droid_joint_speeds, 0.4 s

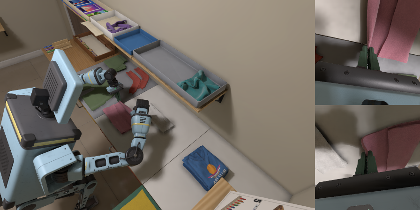R joints 110 27 -63 82 87 -93 -38, 601 -101 809, -3 35 -94, -100 0 3, 4. L joints 109 29 -60 84 86 -94 -39, 597 120 812, -2 -34 -94, -100 0 3, 4. Torso joints 258. Base. Camera 194 -767 1831, 44 49 -75, 77 -64 3

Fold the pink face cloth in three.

[-0.06, 0.22, 0.09, 0.54, -0.05, 0.09, 0.22, 0.99, -0.08, 0.21, 0.09, 0.56, -0.07, 0.12, 0.25, 0.99, 0.000, 0.000, 0.000, 0.000]
